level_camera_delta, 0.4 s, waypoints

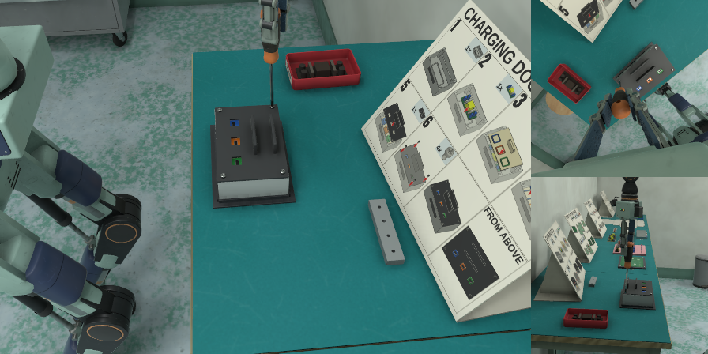R 16 454 759, 0 100 -1, -38 -1 -92, 31. Base. Camera 687, 0 74 68, 100 0 0

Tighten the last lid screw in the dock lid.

R498504499501610499470 B500500500
